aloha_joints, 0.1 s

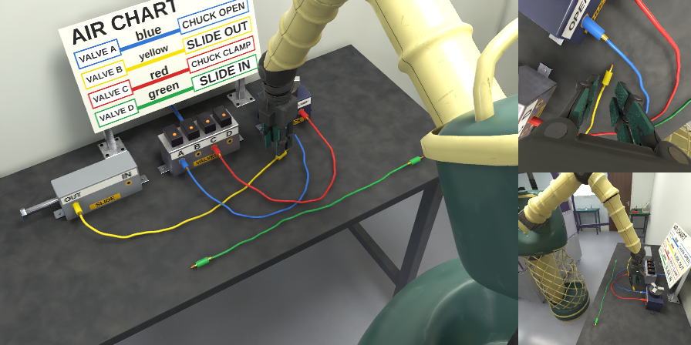R joints 121 19 -8 91 -5 -29 71, 759 -472 66, 0 0 -100, -100 -5 0, 30. Torso joints 780. Base. Camera 60 306 1131, 47 -47 -75, -73 -69 -2
[2.118, 0.331, -0.147, 1.586, -0.093, -0.500, 1.241, 0.27, 0.780, 0.000, 0.000, 0.000]

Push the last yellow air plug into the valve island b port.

[2.093, 0.331, -0.144, 1.576, -0.082, -0.487, 1.249, 0.23, 0.780, 0.000, 0.000, 0.000]
